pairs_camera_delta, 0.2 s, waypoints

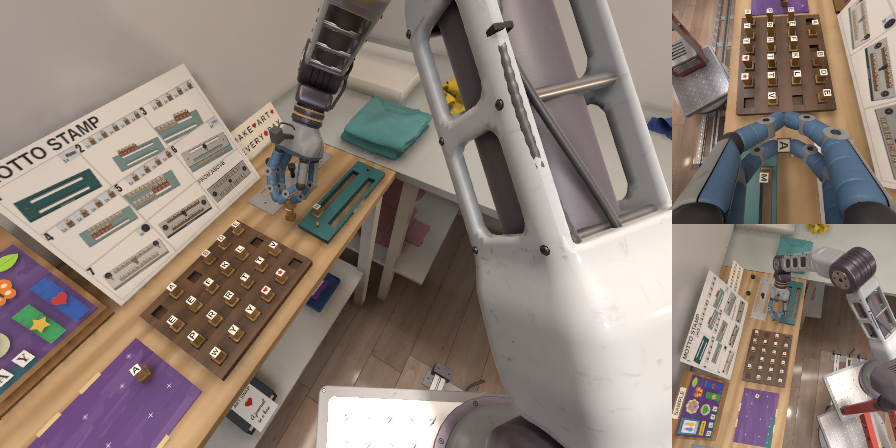R -105 -59 657, -32 88 35, -84 -44 34, 0, tips 18 -4 146, 18 6 146, -18 11 147, -18 -13 146. Base. Head 2 52. Camera 578, 0 -61 -79

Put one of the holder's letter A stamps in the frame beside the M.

position x=+41 y=-22 z=+21 rotation rx=+0.0 ry=+0.5 rz=+0.3 thumb thumb_x=+0 thumb_y=+15 thumb_z=-8 index index_x=+0 index_y=-23 index_z=-13 middle middle_x=+0 middle_y=-24 middle_z=-12 ring ring_x=+0 ring_y=+25 ring_z=-12 | head pan=+0.1 tilt=+0.0
